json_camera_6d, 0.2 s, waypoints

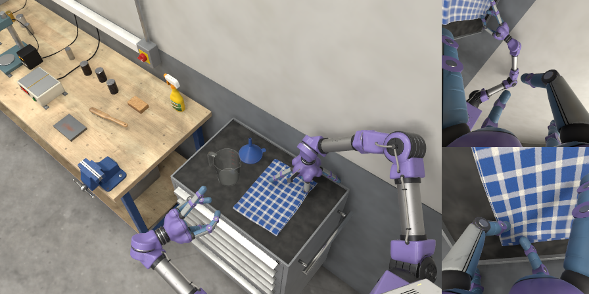R 374 159 1857, 8 59 81, 5 -81 58, 35, tips 0 -27 179, 146 0 157, 0 27 179, -146 0 157. L -33 216 1473, 85 -46 25, -52 -67 54, 40, tips 0 30 179, 144 0 159, 0 -29 179, -144 0 159. Camera 1640, -7 -59 -81
{"right": {"position": [0.374, 0.159, 1.857], "rotation": [-0.996, 0.004, 0.091, 0.051, -0.810, 0.584], "gripper": 0.035, "thumb": [0.000, -0.027, 0.179], "index": [0.146, 0.000, 0.157], "middle": [0.000, 0.027, 0.179], "ring": [-0.146, 0.000, 0.157]}, "left": {"position": [-0.033, 0.216, 1.473], "rotation": [0.081, 0.589, 0.804, -0.515, -0.666, 0.540], "gripper": 0.040, "thumb": [0.000, 0.030, 0.179], "index": [0.144, 0.000, 0.159], "middle": [0.000, -0.029, 0.179], "ring": [-0.144, 0.000, 0.159]}}

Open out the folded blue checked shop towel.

{"right": {"position": [0.374, 0.159, 1.857], "rotation": [-0.996, 0.004, 0.092, 0.051, -0.810, 0.585], "gripper": 0.025, "thumb": [0.000, -0.023, 0.179], "index": [0.147, 0.000, 0.157], "middle": [0.000, 0.021, 0.179], "ring": [-0.146, 0.000, 0.157]}, "left": {"position": [-0.033, 0.216, 1.473], "rotation": [0.081, 0.589, 0.804, -0.515, -0.666, 0.540], "gripper": 0.040, "thumb": [0.000, 0.030, 0.179], "index": [0.147, 0.000, 0.156], "middle": [0.000, -0.030, 0.179], "ring": [-0.147, 0.000, 0.156]}}
